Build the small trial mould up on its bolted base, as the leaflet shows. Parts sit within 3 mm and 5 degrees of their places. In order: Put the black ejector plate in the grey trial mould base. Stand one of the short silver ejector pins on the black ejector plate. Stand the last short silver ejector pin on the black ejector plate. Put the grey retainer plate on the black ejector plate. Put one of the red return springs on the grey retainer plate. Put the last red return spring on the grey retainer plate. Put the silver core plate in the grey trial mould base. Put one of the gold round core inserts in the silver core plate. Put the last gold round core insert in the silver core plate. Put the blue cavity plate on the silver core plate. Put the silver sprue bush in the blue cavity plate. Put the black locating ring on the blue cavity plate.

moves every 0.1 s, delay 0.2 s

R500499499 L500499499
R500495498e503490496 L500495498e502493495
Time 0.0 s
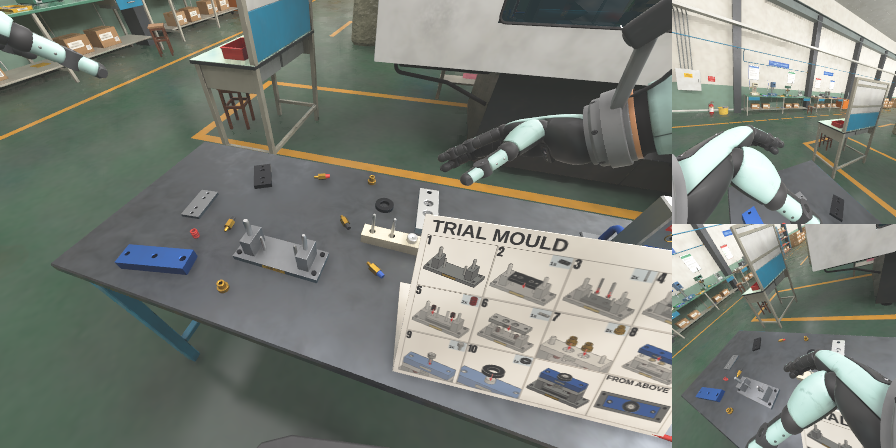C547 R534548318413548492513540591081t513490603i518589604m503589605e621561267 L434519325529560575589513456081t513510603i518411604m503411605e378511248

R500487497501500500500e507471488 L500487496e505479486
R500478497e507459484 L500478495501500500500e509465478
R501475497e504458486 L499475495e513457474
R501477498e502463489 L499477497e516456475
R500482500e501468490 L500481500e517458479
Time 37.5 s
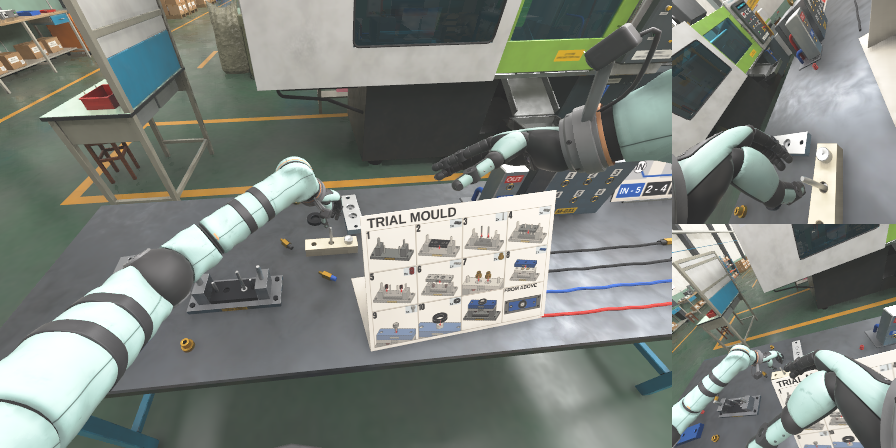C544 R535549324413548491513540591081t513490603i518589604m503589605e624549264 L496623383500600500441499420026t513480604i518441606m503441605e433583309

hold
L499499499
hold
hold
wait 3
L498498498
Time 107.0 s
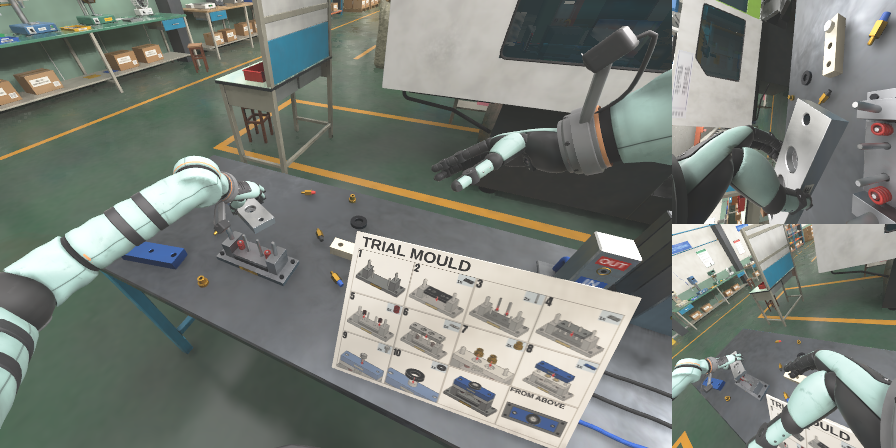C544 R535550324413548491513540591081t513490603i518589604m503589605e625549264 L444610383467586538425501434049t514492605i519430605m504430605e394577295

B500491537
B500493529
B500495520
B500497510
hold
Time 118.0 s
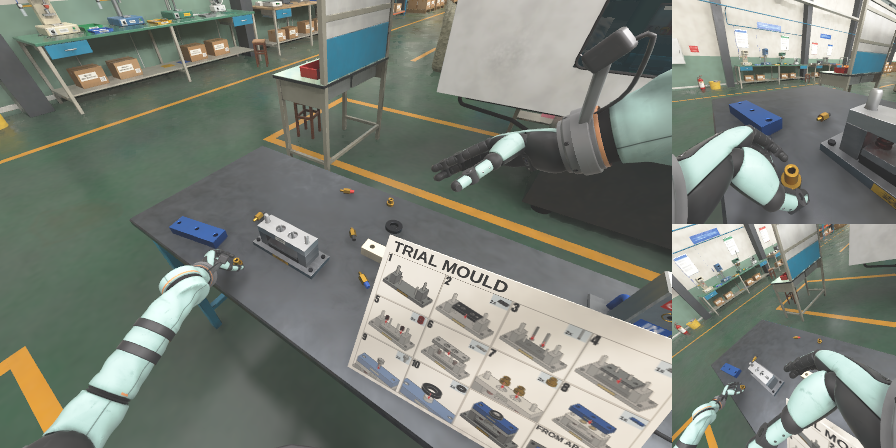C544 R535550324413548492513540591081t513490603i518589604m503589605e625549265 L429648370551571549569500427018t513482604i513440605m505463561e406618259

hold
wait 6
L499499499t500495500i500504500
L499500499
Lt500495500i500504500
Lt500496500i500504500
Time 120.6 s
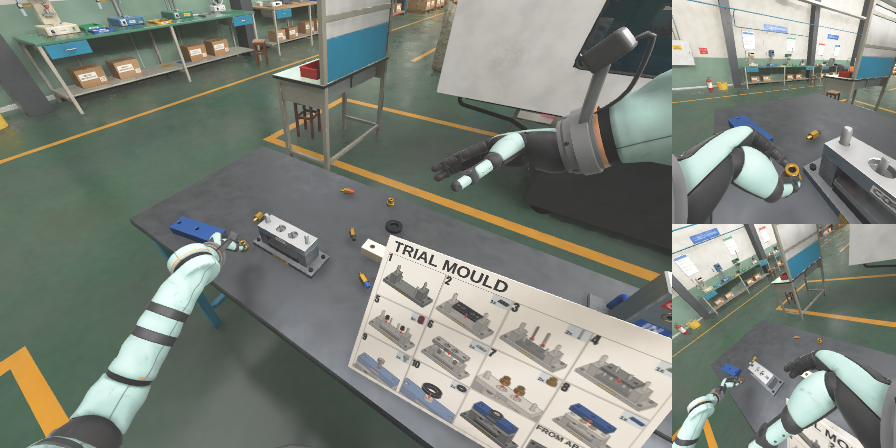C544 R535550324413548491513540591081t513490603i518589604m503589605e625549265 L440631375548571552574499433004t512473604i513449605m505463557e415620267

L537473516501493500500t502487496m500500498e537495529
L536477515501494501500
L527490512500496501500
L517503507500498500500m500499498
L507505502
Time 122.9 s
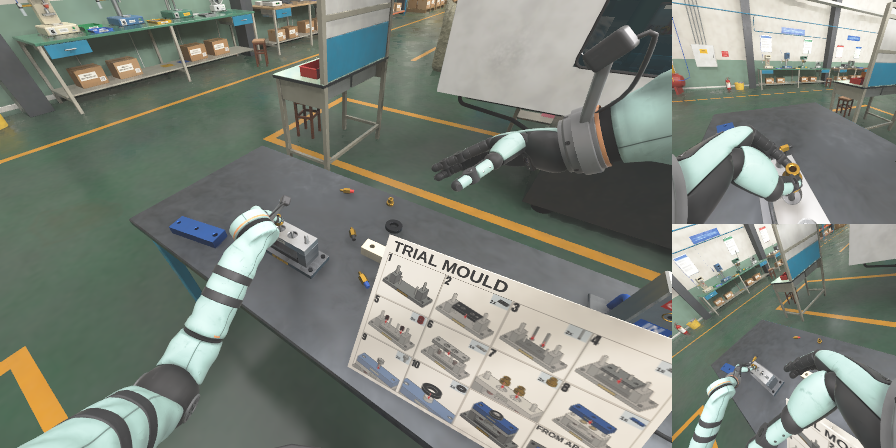C544 R535550324413548491513540591081t513490603i518589604m503589605e625549264 L460622384541570558582500442005t514473604i514449605m505462553e434617280

L499508499
L499508499
L500508498
L500507498
L499506499
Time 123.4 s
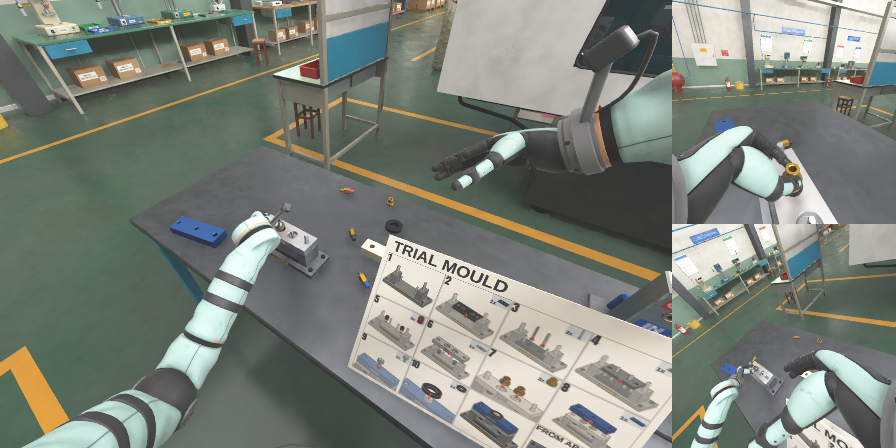C544 R535550324413548491513540591081t513490603i518589604m503589605e625549264 L460627384542569559582500442005t514473604i514449605m505462553e434618278

hold
hold
L500499499
hold
hold
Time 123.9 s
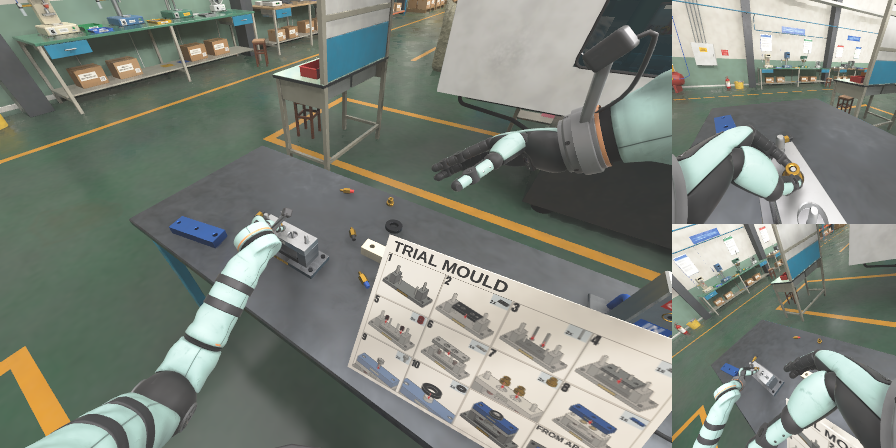C544 R535550324413548491513540591081t513490603i518589604m503589605e625549264 L460630384542569559582500442004t514472604i514449605m505462553e433618278

L499498499t501490497i501510497
Lt500497499i500503499
Lt500501500i500499500
L499498499t500501500i500499500
Lt500502500i500498500
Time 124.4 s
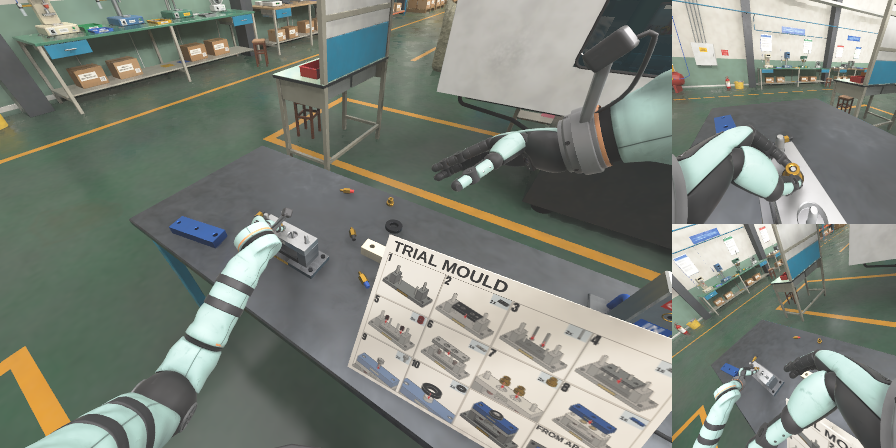C544 R535550324413548491513540591081t513490603i518589604m503589605e625549264 L460630384542569559582500442006t514473605i513448606m505462553e433618278

L499497499t500502500i500498500
L500490499t500506500i500495500m500500501
L498483499t500508500i500492500m500501505e498496505
L491477498501503499500m500502506e489496504
L482473496502506499500i499496500m500501506e480496501
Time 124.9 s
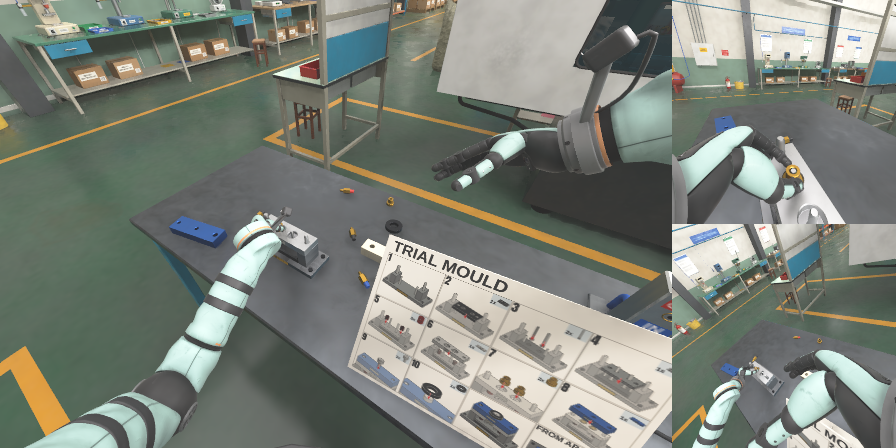C544 R535550324413548491513540591081t513490603i518589604m503589605e625549264 L460627384542569559582500442012t513478605i513443606m505462553e433618279

L471474494502510498500t499502500m500500505
L463476493503513497500
L460479493504513496500
L461481493504512496500m500500501
L469484494503509497500m500500501
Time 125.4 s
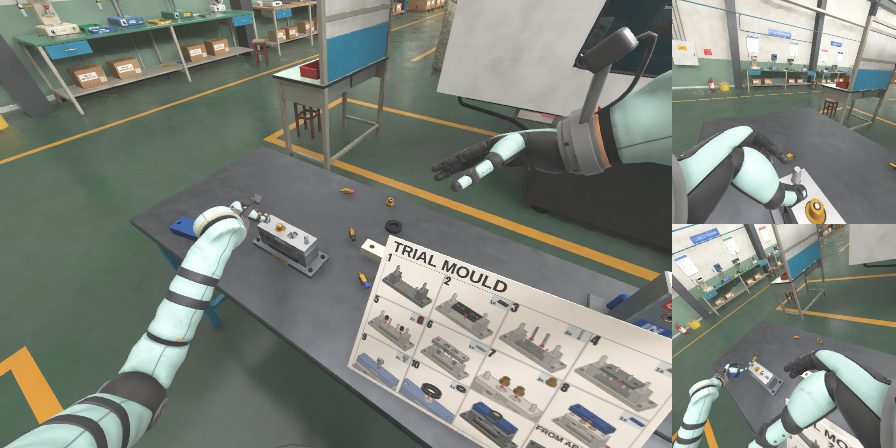C544 R535550324413548491513540591081t513490603i518589604m503589605e625549264 L447614382553565554571500430020t513484605i513438606m505464561e415615276

L478489496501505498500
L489494498
L497497498500501500500
hold
hold
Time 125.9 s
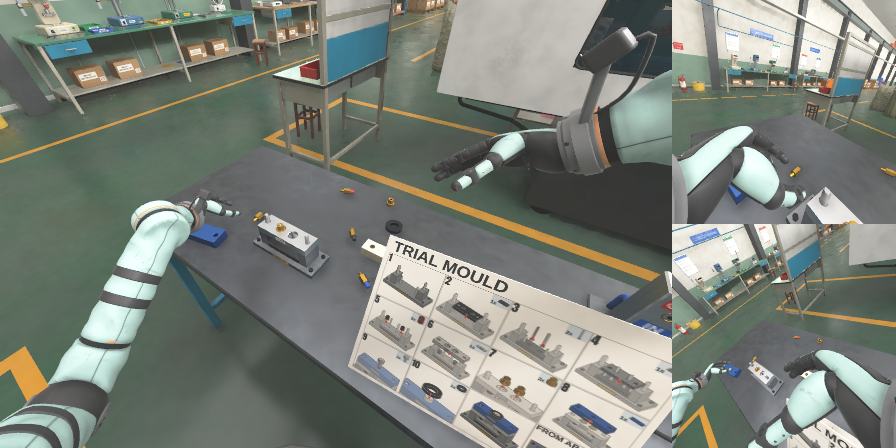C544 R535550324413548491513540591081t513490603i518589604m503589605e625549265 L435609380561562549563500422020t512484605i513438606m505464562e405611274

L498500499e497498501
L483505500497495501500e491495500
L448514499491483504500e481488498
L409520495486469507500e470480496
L388514488487461509500e466474495
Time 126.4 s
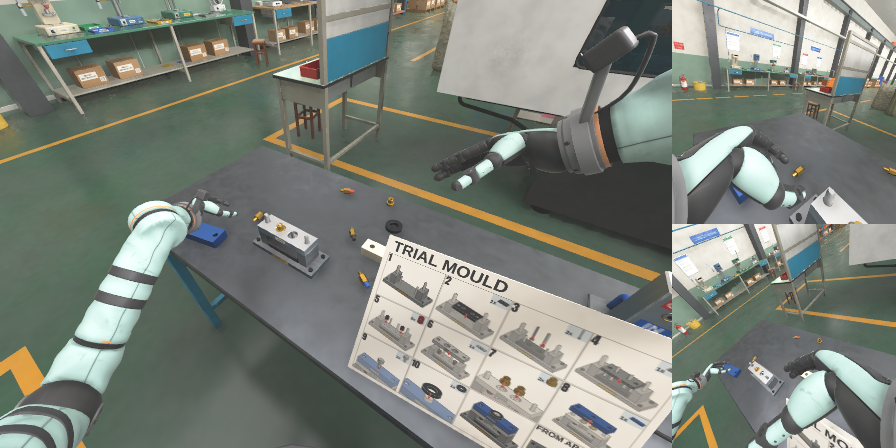C544 R535550324413548491513540591081t513490603i518589604m503589605e625549264 L428611380557564551568498426020t512484605i513438606m505464562e400609273

L399503483491465510500e472476495
L439496486496478507500e485484498
L478496494e496494501
L497497498499497502500e500499503
hold
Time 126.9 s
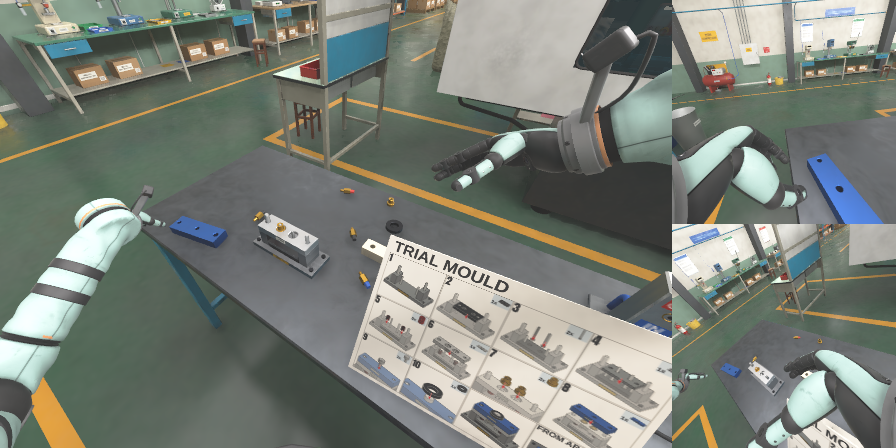C544 R535550324413548492513540591081t513490603i518589604m503589605e625549265 L383616376519578559596499471020t512484605i513438606m505464562e389599270

hold
hold
B500503494
B500508486
B499512478
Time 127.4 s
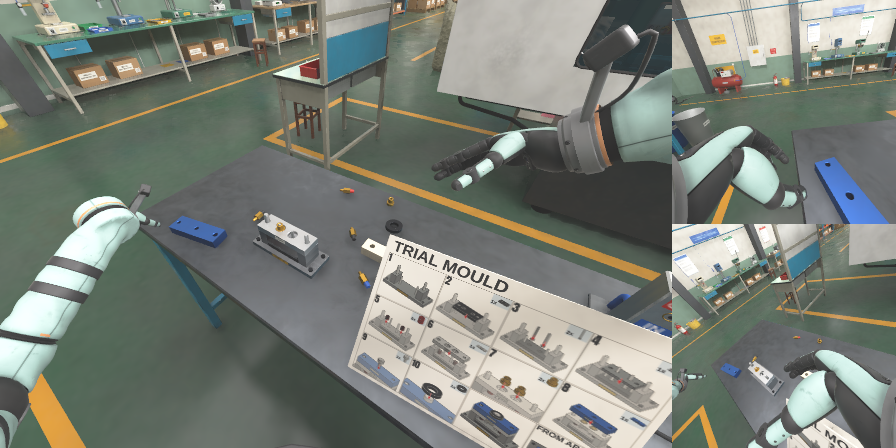C544 R535549324413548491513540591081t513490603i518589604m503589605e625549264 L382616375517579559596500472020t512484605i513438606m505464562e388599271

B499516470
B499520462
B499524455
B499528448
B499531442
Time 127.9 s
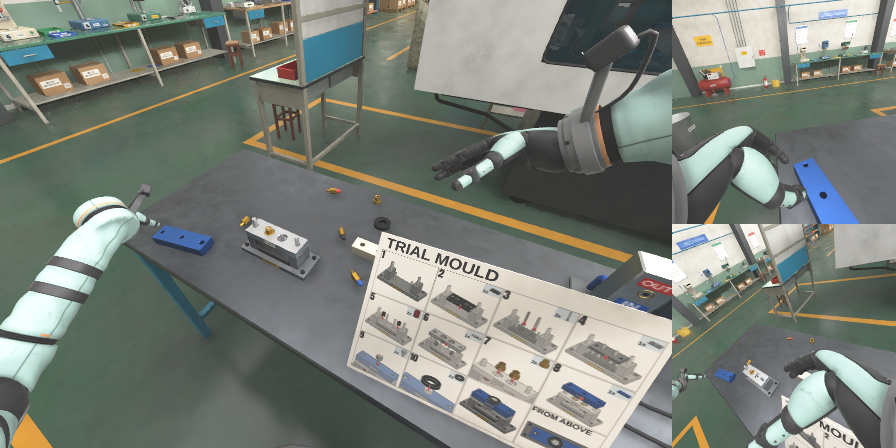C544 R535550324413548491513540591081t513490603i518589604m503589605e624549262 L382616375517579559596500472020t512484605i513438606m505464562e387599273

B500534436
B500537432
B499539427
B500541424
B500543421
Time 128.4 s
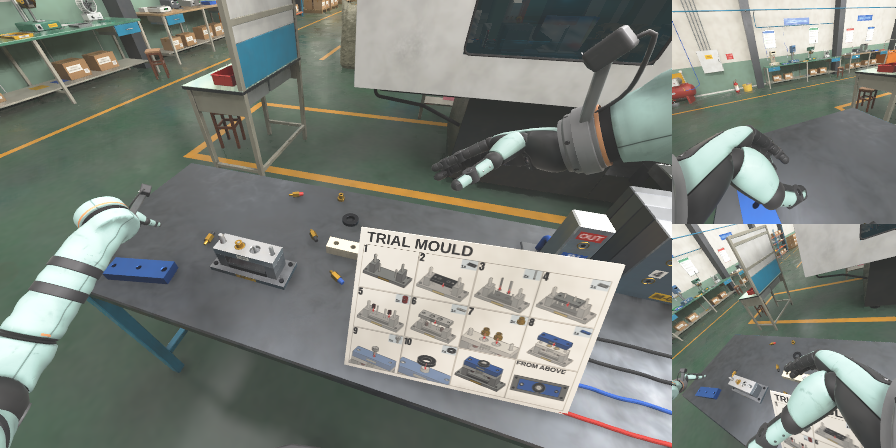C544 R535550324413548491513540591081t513490603i518589604m503589605e624549261 L382616375517579559596500472020t512484605i513438606m505464562e387599274

B500543420
B500543419
B500543419
B500543420
B500542422
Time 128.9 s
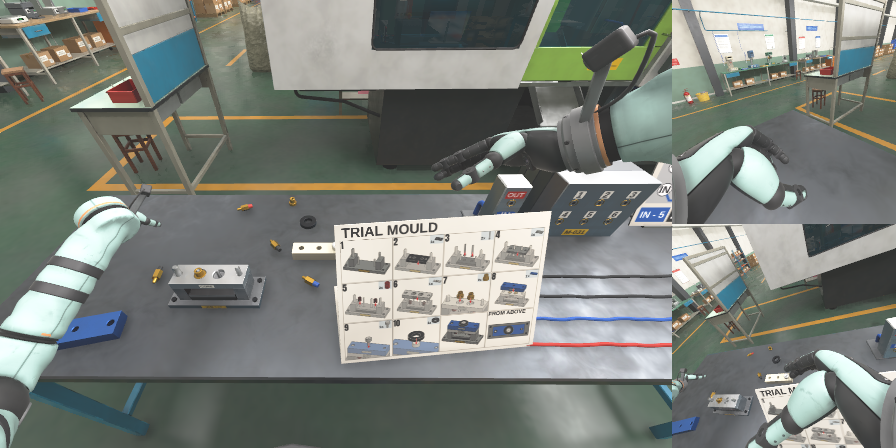C544 R535549325413548492513540591081t513490603i518589604m503589605e624549261 L383616376517579559596500472020t512484605i513438606m505464562e388599275

B500541424
B500539427
B499537432
B499534437
B500531442
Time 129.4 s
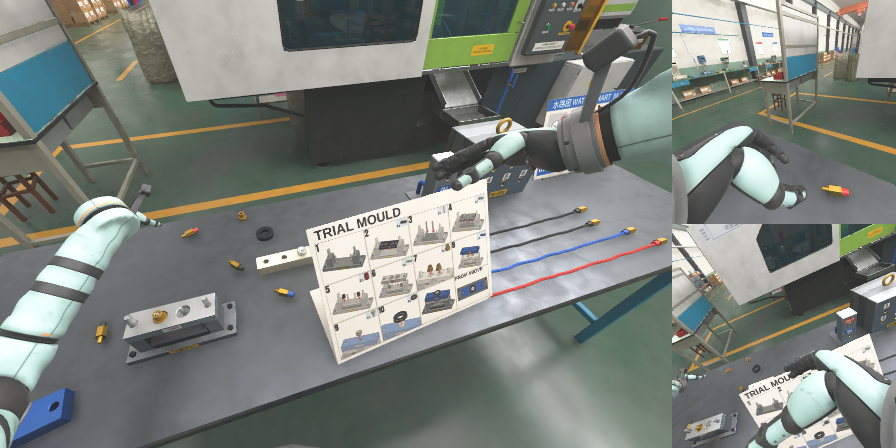C544 R535549324413548492513540591081t513490603i518589604m503589605e624549262 L383616376517579559596500472020t512484605i513438606m505464562e388599274

B500528448
B499524455
B499520462
B499516470
B499512478
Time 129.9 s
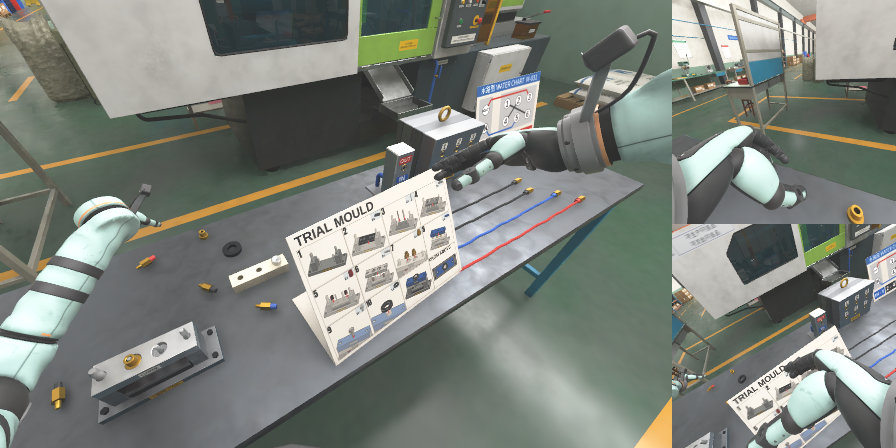C544 R535550324413548491513540591081t513490603i518589604m503589605e625549263 L383616375517579559596500472020t512484605i513438606m505464562e389599272

B500508486
B500503494
hold
hold
hold
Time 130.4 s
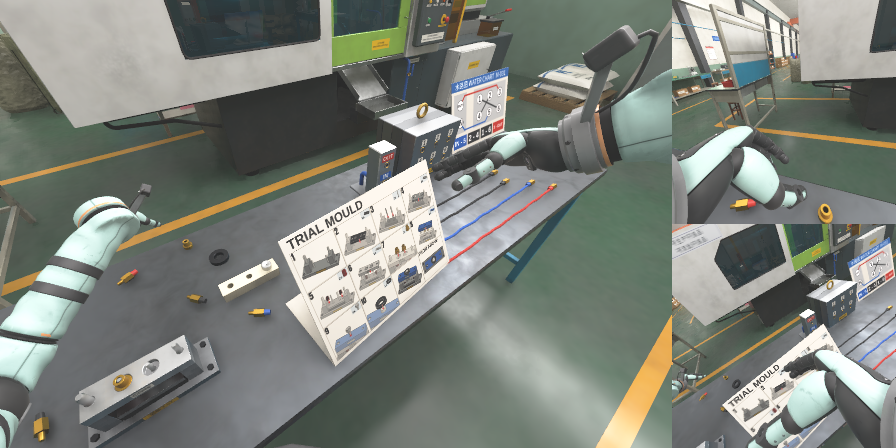C544 R536550324413548491513540591081t513490603i518589604m503589605e626549264 L383616375517579559596500472020t512484605i513438606m505464562e389599270

hold
hold
hold
hold
hold
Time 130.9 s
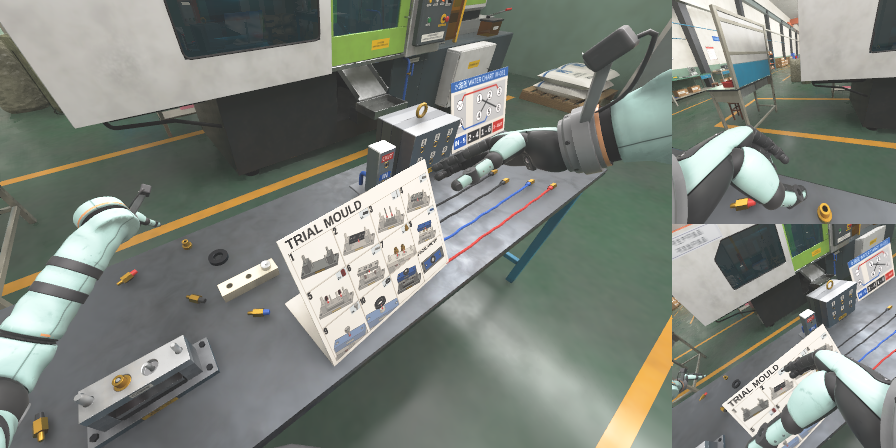C544 R535549324413548491513540591081t513490603i518589604m503589605e625549265 L382616375517579559596500472020t512484605i513438606m505464562e388599270

L502513499
L503529500
L503539501
L503544501
L503539500e508508499
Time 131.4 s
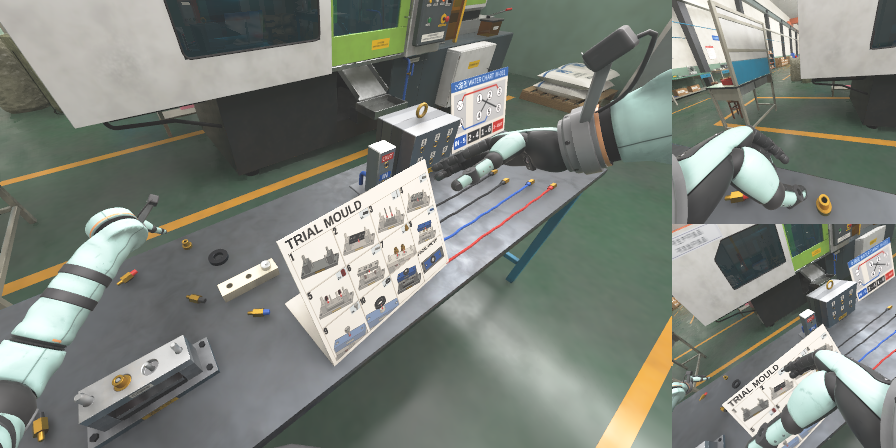C544 R535550324413548492513540591081t513490603i518589604m503589605e625549265 L383627376517579559596500472020t512484605i513438606m505464562e391602270

L503528499
L502514499
hold
hold
hold
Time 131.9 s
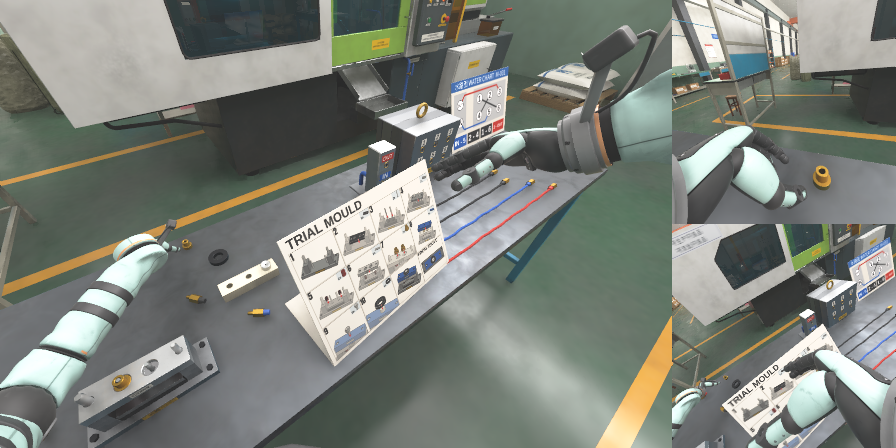C544 R535550324413548491513540591081t513490603i518589604m503589605e625549265 L384641376517579559596500472020t512484605i513438606m505464562e394605269

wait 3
L501498499
hold
L501498499
hold
hold
L502504507
L504509515501501500500
L505510518
L505510517500500500500
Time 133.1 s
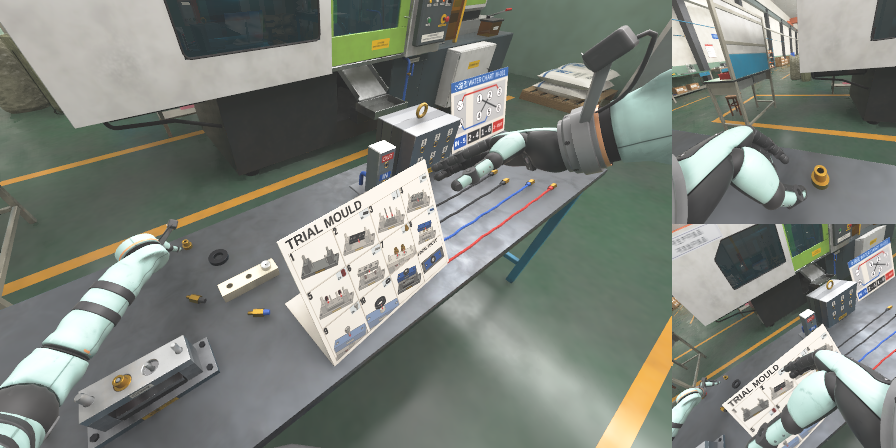C544 R535550324413548492513540591081t513490603i518589604m503589605e625549265 L385642379517579559596500472020t512484605i513438606m505464562e396605273

L505508514
L503504510
L502501505
L501499501
hold
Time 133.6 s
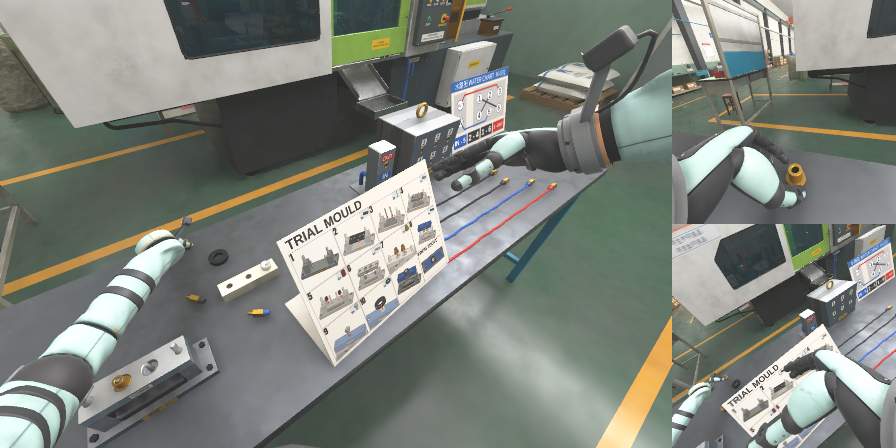C544 R535550324413548491513540591081t513490603i518589604m503589605e625549264 L387648387518579559596500471020t512484605i513438606m505464562e401604280

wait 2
L500499499t500494500i500507500
hold
Lt500494500i500507500
Lt500495500i500507500
Lt500495500i501507500
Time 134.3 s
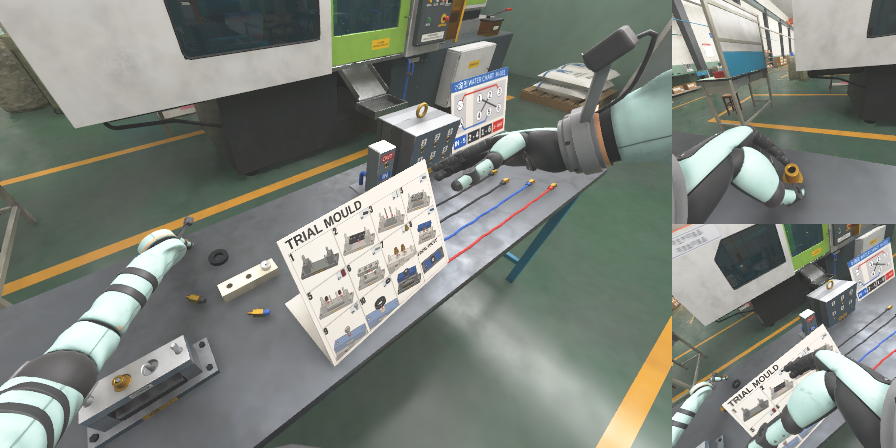C544 R535550324413548491513540591081t513490603i518589604m503589605e625549264 L388648387517579559596500472013t513479605i513443606m505464562e402604280

Lt500496500i501507500
Lt500499499i500504499
Lt501494498i501507497
Lt501489496i502512495m500500498
Lt501484496i502514495m500500497
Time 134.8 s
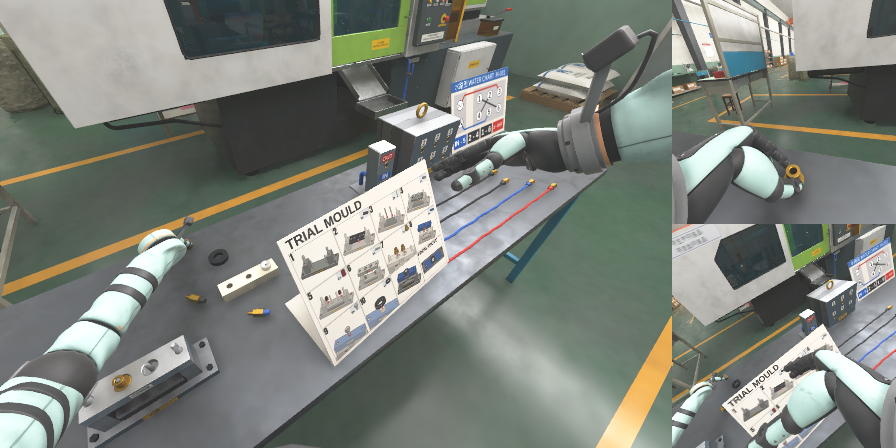C544 R535550324413548491513540591081t513490603i518589604m503589605e625549264 L388648387517579559596500472007t513476605i513449606m505464562e402604280

L501497499
L502488498m500500497
L506478497500501500500t502487496
L519472494500503500500t502491497i502510497m500500497e494500494
L533469491500505500500t502492497i502508497
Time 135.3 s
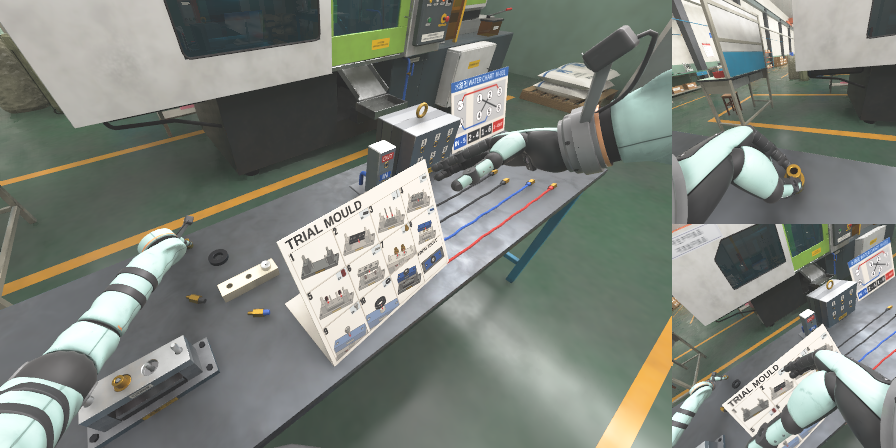C544 R535550324413548491513540591081t513490603i518589604m503589605e625549264 L388645387517579559596500471005t512474605i513450606m505463559e401604279

L541470489500507500500t501491497i501510496m500500497
L545473488500509500500t501489497i501511496
L547475488500510499500t501487497i502512496m500500498e504505497
L547476488500510499500t501486496i502513496m500500498e504504499
L547477487500510500500i502513495e507504501
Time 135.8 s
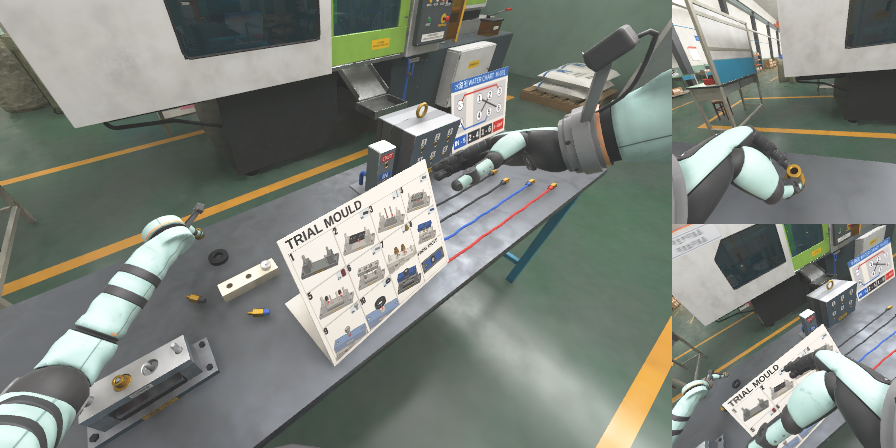C544 R535549324413548491513540591081t513490603i518589604m503589605e625549264 L408630382524579556592500460005t513475604i513451605m505463555e401607275

L548478487500511500500m500499498
L548478488500511500500t502487496
L548478488500510499500
L548478487500509499500e517503510
L546479488500508500500e518502512
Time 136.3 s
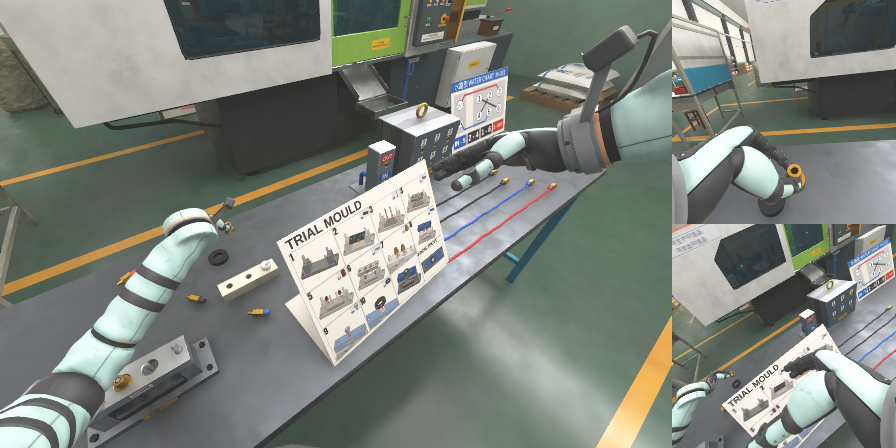C544 R535550324413548491513540591081t513490603i518589604m503589605e625549265 L434618375534579551582501443005t513474604i513451605m505462553e407610277

L538482490500506500500e519502511
L528486492e516502509
L514492495500502499500e509500505
L504496498e503500502
Le500499502
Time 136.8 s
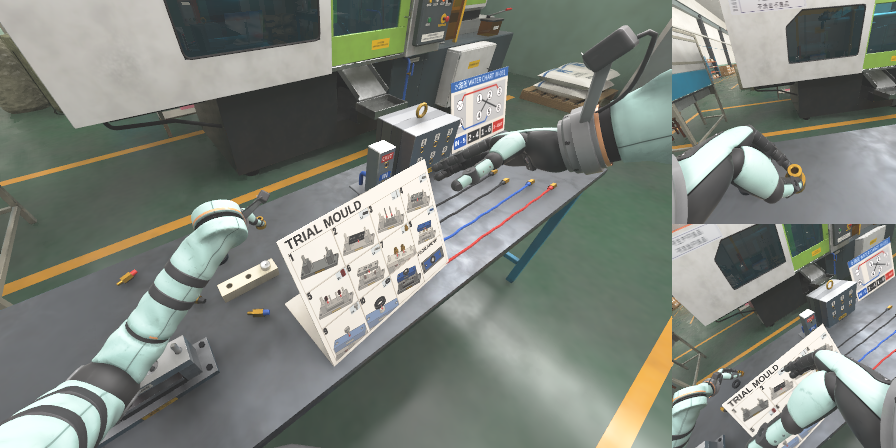C544 R535550324413548491513540591081t513490603i518589604m503589605e625549264 L454610369540579547576501435005t513474604i513451605m505462552e415612281

hold
hold
B497504501
B492511503
L497499498500500500500 B487519506
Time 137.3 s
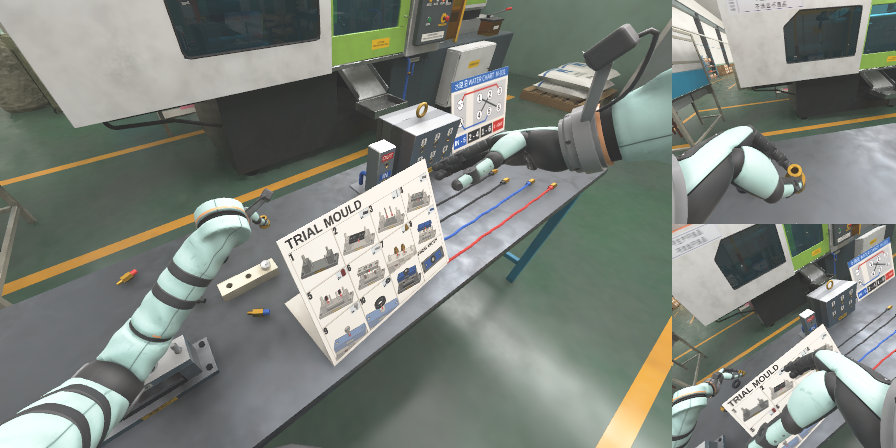C544 R535549324413548491513540591081t513490603i518589604m503589605e624549264 L455609369541578547575500434005t513474604i513451605m505462552e414611281

L494498497 B481526508
L494498497 B476533510
B472539512
B468544513
B465548514
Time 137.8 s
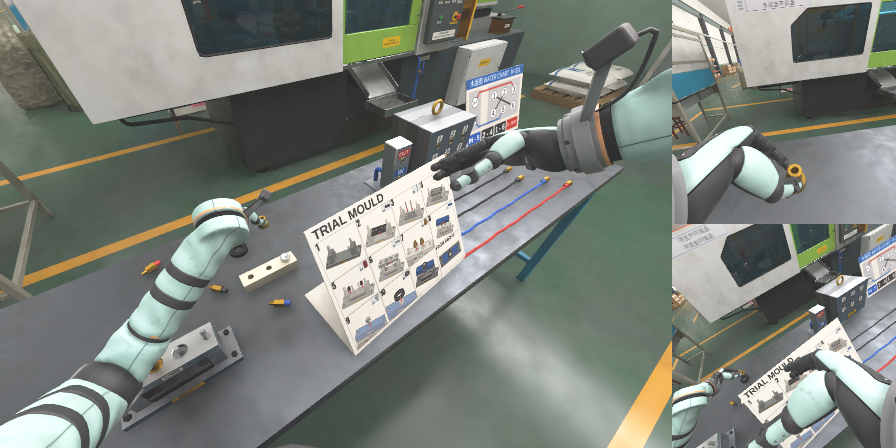C544 R535549324413548491513540591081t513490603i518589604m503589605e621549263 L454609369540579547576500434005t513474604i513451605m505462552e411611278

B463551516
B461553517
B460555517
B460555516
B461554516
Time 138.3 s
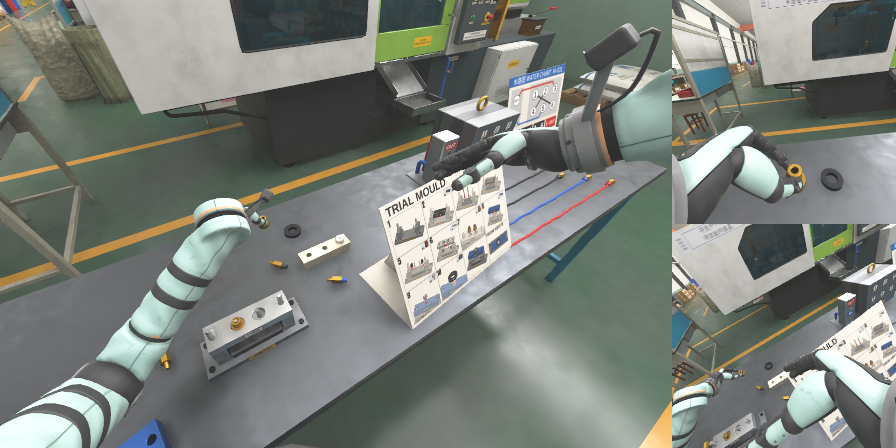C544 R535549324413548491513540591081t513490603i518589604m503589605e621549263 L454609369540579547575500434005t513474604i513451605m505462552e411611278

B462551516
B464548515
B468544513
B472539512
B477532510
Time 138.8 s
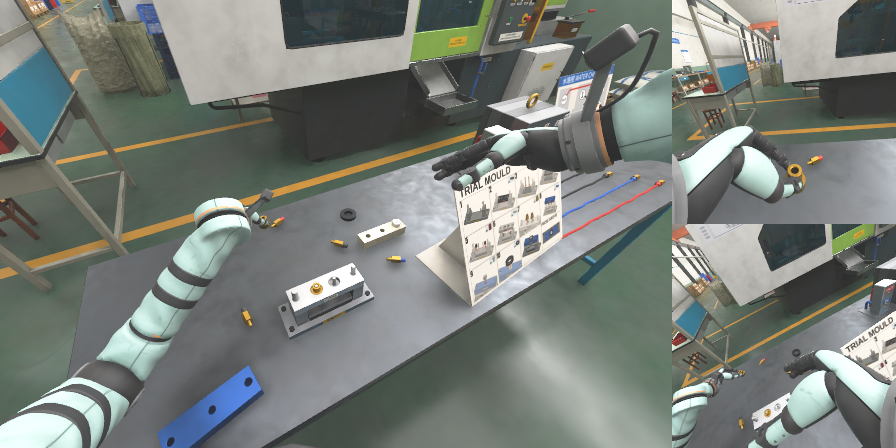C544 R535549324413548492513540591081t513490603i518589604m503589605e623549264 L455609370541579547575500434005t513474604i513451605m505462552e413611280

B482526508
B487519506
B492511503
hold
hold
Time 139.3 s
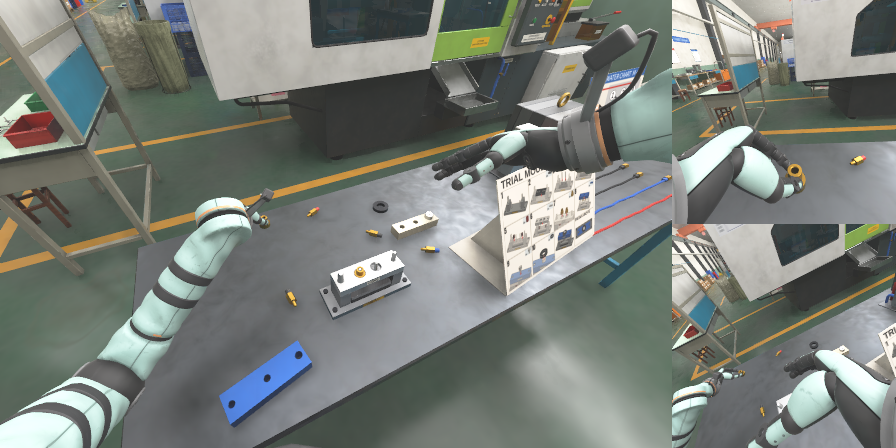C544 R536549325413548492513540591081t513490603i518589604m503589605e626549265 L455609370541579547575500434005t513474604i513451605m505462552e416611282

hold
hold
hold
L513499494500502500500
L530500491500504500500
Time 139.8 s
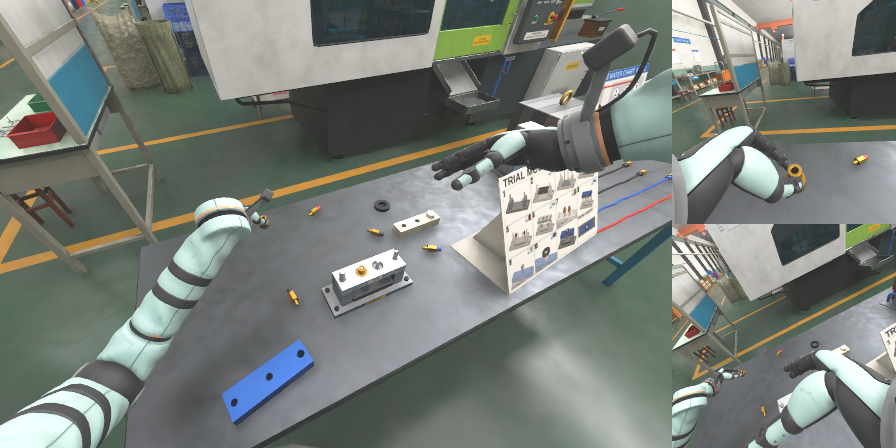C544 R535549324413548491513540591081t513490603i518589604m503589605e624549264 L454609369540579547575500434005t513474604i513451605m505462552e414611281

L542501489500506500500e520504504
L549501487500508500500t501486495i502512496e521503505
L551501486500509500500e522503505
L550502486500511499500e521502506
L550502487500511499500e520500506
